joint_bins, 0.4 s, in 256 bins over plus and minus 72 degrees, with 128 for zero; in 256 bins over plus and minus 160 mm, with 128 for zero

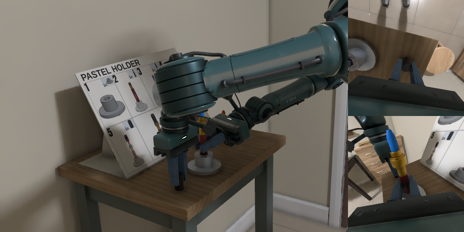R joints 35 38 -71 104 -144 8 9, 454 21 66, 48 84 -26, 87 -50 0, 17. L joints 79 34 -100 94 -101 75 -129, 463 141 30, 0 0 -100, 19 98 0, 21. Torso joints 403. Base. Camera 29 966 484, 44 -84 -31, -89 -45 -6

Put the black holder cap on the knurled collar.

128 128 128 128 128 128 128 27 129 128 129 129 129 129 129 35 128 128 128 128
